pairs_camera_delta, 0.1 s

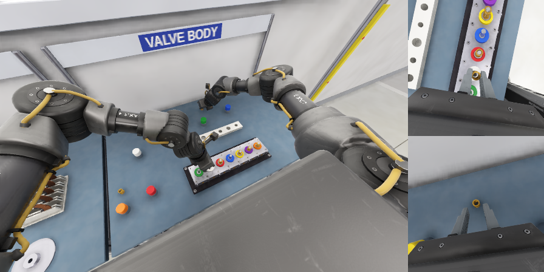R -3 -197 899, -26 3 97, 91 -34 25, 33. L 27 114 596, 37 41 83, 43 72 -55, 17. Base. Camera 652, 0 -60 -80

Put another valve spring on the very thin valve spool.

R: position x=+0 y=+0 z=+0 rotation rx=+0.1 ry=-0.3 rz=-0.1 | L: position x=+0 y=+0 z=+0 rotation rx=+0.0 ry=-0.1 rz=-0.1 grip=-17 | base forward=+0 left=+0 turn_left=+0.0
